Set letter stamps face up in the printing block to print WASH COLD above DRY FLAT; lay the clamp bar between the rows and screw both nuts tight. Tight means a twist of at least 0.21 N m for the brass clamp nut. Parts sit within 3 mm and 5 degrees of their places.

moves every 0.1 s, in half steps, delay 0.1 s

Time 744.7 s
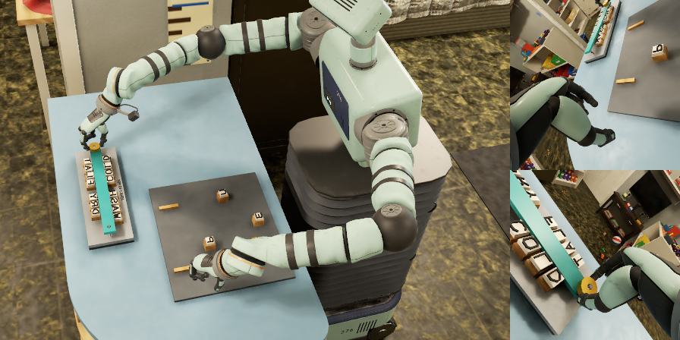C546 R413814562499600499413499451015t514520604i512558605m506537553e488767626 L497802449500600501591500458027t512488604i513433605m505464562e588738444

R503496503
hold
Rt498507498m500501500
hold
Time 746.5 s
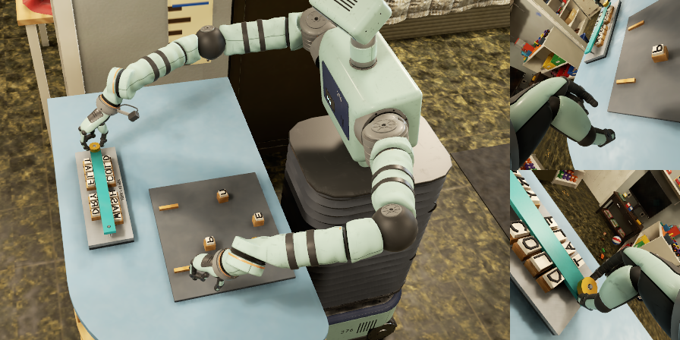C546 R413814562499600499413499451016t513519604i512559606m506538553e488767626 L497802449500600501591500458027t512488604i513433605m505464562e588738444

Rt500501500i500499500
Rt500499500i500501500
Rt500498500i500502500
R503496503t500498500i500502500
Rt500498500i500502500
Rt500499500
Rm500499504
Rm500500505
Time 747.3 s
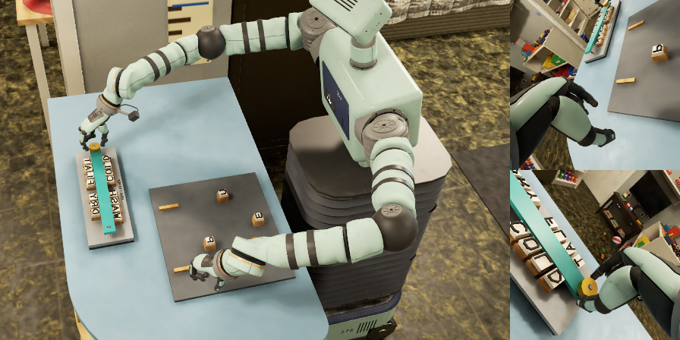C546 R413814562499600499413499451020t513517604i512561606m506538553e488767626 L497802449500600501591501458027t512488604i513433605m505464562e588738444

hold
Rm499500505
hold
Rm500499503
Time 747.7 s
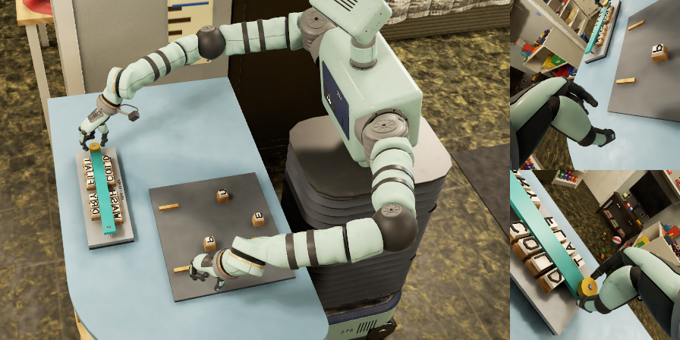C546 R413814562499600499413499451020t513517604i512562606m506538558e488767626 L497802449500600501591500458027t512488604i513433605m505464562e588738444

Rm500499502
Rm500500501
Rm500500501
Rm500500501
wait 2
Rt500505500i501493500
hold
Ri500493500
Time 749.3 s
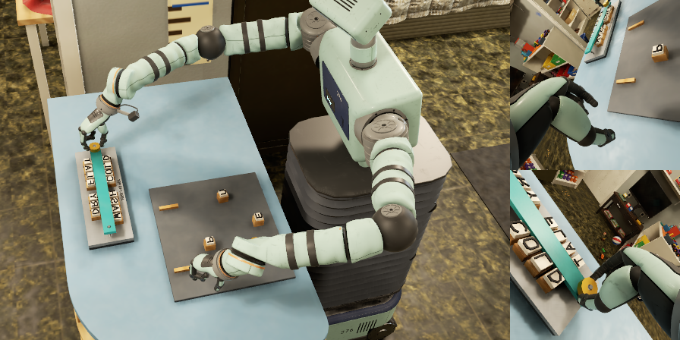C546 R413814562499600499413499451015t513520604i512558606m505536559e488767626 L497802449500600501591500458027t512488604i513433605m505464562e588738444

Rm500500497
hold
hold
Rm500500498
hold
hold
Rm500501498
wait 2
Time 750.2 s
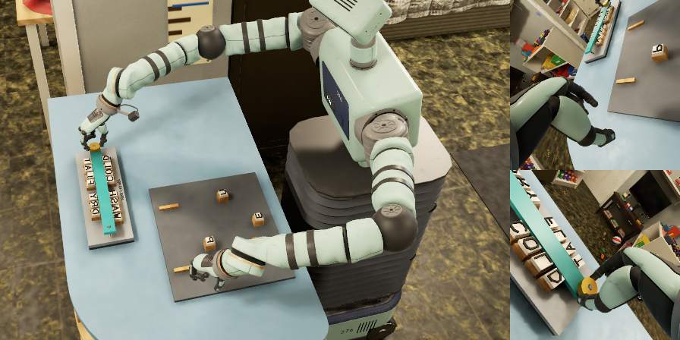C546 R413814562499600499413499451015t513520604i512558606m505537553e488767626 L497802449500600501591500458027t512488604i513433605m505464562e588738444

hold
Rt501505499i501495499m500500501
Rt500496500i500504500m500500502
Rt500495500i500505500m500500503
Rt500496500i499504500
Rt501498500m500500502
Rt502499500
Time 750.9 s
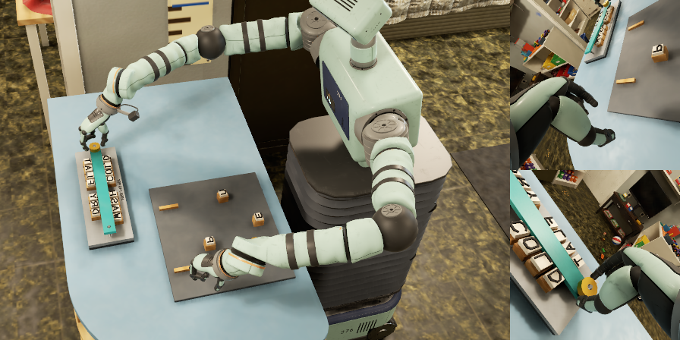C546 R413814562499600499413499451020t513517604i512561606m505537555e488767626 L497802449500600501591501458027t512488604i513433605m505464562e588738444

Rt502501500i500499500m500500502
Rt501504500i500496500
Rt500509499i501490499
Rt500513498i502487498
Rt497511498i502488498m500500501
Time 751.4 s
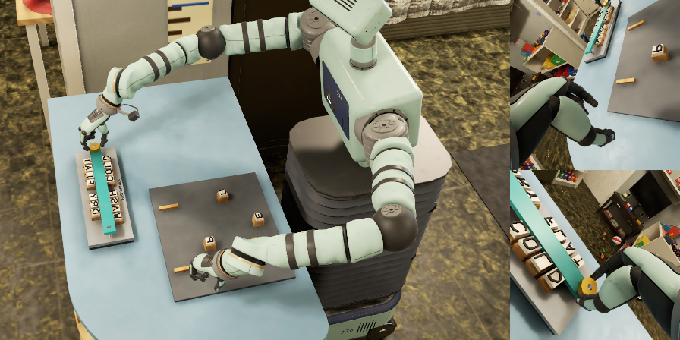C546 R413814562499600499413499451016t515520604i512559606m505537557e488767626 L497802449500600501591500458027t512488604i513433605m505464562e588738444

hold
Rt496510498i503489498
Rt495511498i504489497
Rt494512498i506488497
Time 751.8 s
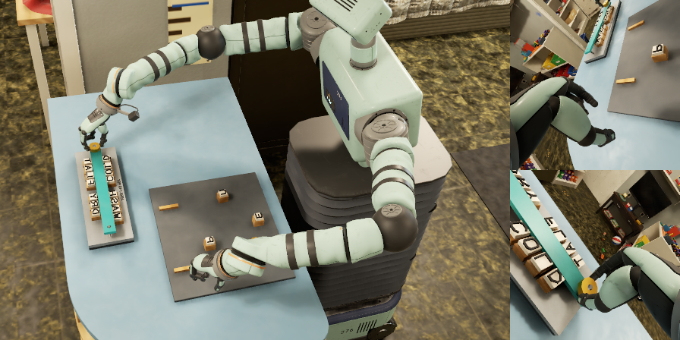C546 R413814562499600499413499451015t513520604i513558606m506537558e488767626 L497802449500600501591501458027t512488604i513433605m505464562e588738444

Rt494513498i506488497
Rt495514498i505487497
Rt496515498i502487497
Rt498514499i500487498
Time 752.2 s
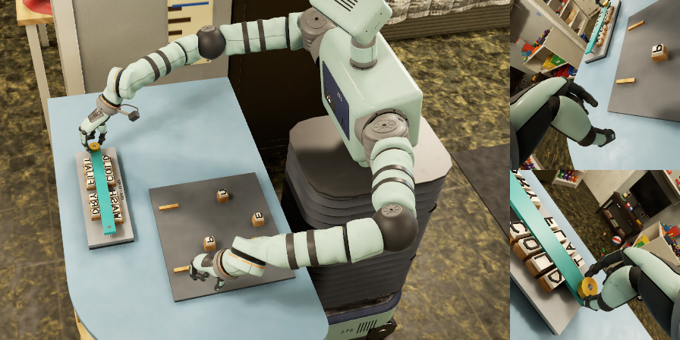C546 R413814562499600499413499451011t504522605i523554606m505537558e488767626 L497802449500600501591501458027t512488604i513433605m505464562e588738444

Rt495503500i503498500
Rt494500500i504501500m500500501
Ri504503500
Rt500496500i500505500
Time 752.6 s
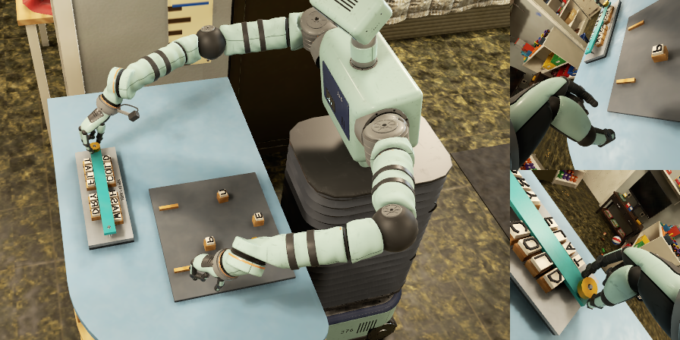C546 R413814562499600499413499451008t497524605i528553606m505537559e488767626 L497802449500600501591500458027t512488604i513433605m505464562e588738444

Rt508493500i493508500
Rt515492500i485508500
Rt517494500i485506500
Rt512499499i490500499
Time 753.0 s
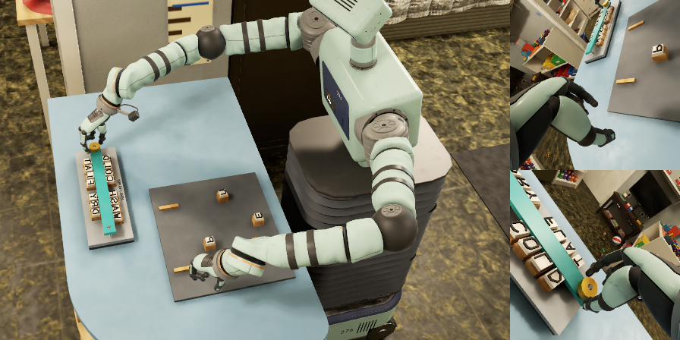C546 R413814562499600499413499451019t506518605i519561606m505537559e488767626 L497802449500600501591501458027t512488604i513433605m505464562e588738444

Rt506506499i496493499
Rt502511498i500488498
Rt498511498i501488498
hold
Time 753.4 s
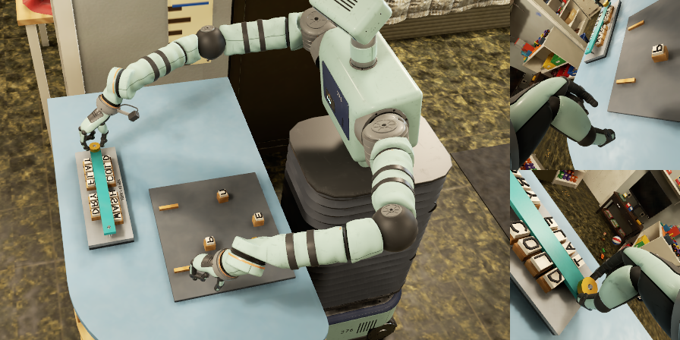C546 R413814562499600499413499451015t514520604i512558606m506537559e488767626 L497802449500600501591500458027t512488604i513433605m505464562e588738444

Rt496510498i502489498
Rt496510498i504489498
Rt494511498i505489498
Rt494512498i506488497
Rt494514498i505487497
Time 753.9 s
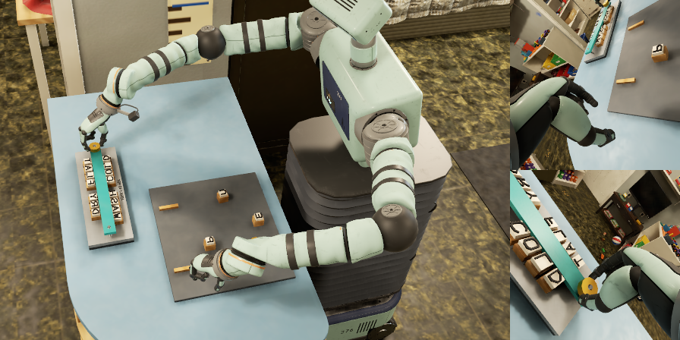C546 R413814562499600499413499451014t510520604i515557606m506537559e488767626 L497802449500600501591501458027t512488604i513433605m505464562e588738444

Rt496514498i504487497
Rt498515499i502487498
Rt495504500i504497500
Rt495502500i504500500
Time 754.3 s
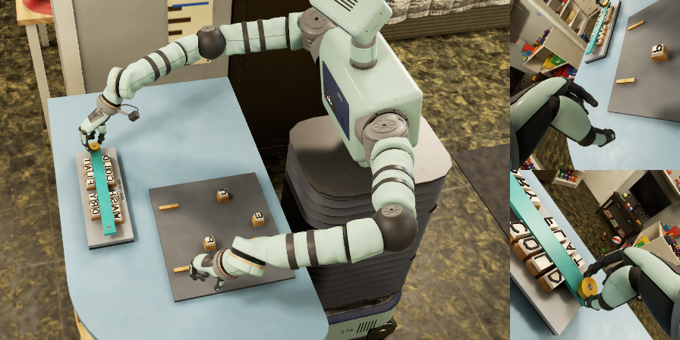C546 R413814562499600499413499451009t502523605i525553606m506537559e488767626 L497802449500600501591501458027t512488604i513433605m505464562e588738444

Rt494499499i504502500
Rt497498500i501503500
Rt504494500i495507500
Rt513492500i488508500
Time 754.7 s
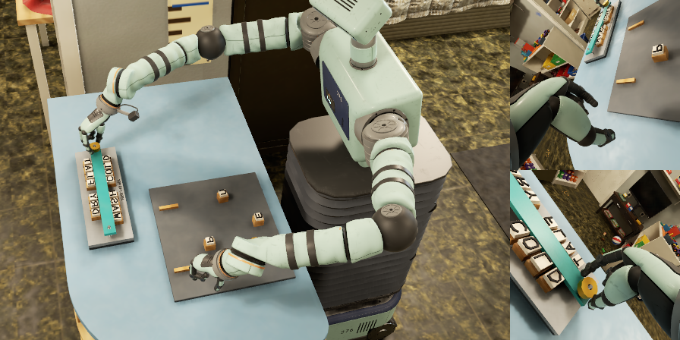C546 R413814562499600499413499451009t495524604i529554606m506537559e488767626 L497802449500600501591500458027t512488604i513433605m505464562e588738444

Rt518493500i484507500
Rt515496499i488502500
Rt508503499i494496499
Rt503510498i499490498
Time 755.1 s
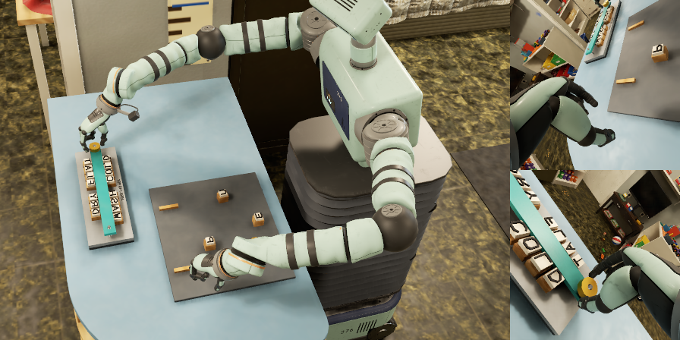C546 R413814562499600499413499451020t512516605i514562606m506537559e488767626 L497802449500600501591501458027t512488604i513433605m505464562e588738444

Rt500513498i501487498
Rt497510498
hold
Rt496510498i503489497
